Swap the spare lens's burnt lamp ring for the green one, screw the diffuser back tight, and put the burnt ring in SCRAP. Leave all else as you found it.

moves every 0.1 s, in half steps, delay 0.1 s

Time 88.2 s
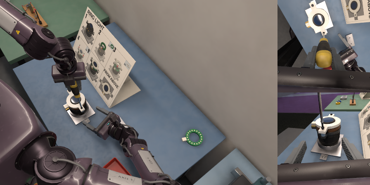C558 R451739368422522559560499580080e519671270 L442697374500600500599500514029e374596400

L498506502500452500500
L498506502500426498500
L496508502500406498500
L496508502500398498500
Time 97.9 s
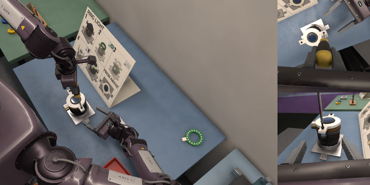C558 R452740368422522559560499580080e519671270 L442697375500600500513500401029e381612416

L498486498e491482487
Le495490493
hold
hold
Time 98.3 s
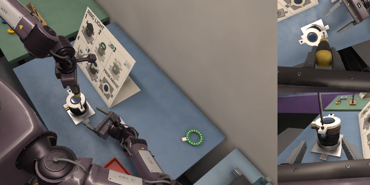C558 R452739368422522559560499580080e519671270 L442695374500600501514501401029e380610414

hold
L496498500500516500500
L496496500500536500500
L494494501500560500500e491488493
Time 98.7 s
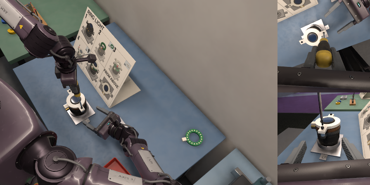C558 R452739368422522558560499580080e519671270 L442695375500600500509500400029e380610414

L491492505500580500500
L489492509500596500500
L486492515500602500500e477484490
L484492518500606500500e473482489
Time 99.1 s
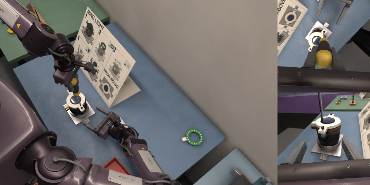C558 R452739368422522559560499580080e519671270 L441694376500600500454500411029e377607413

L480492522500608500500e471486491
L479494524500606500500e469490493
L477496528502606500500e469490493
L477498530502608498500e466490495
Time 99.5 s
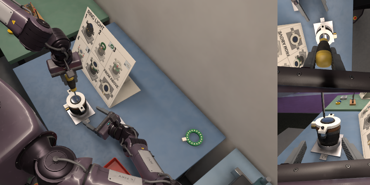C558 R452740368422522558560499580080e519671270 L438693381500600500404500472029e370604411

L475498530500608500500e466492495
L477498530500606500500e469492493
L477500530500608500500e471494493
L477504530500608500500e477508508
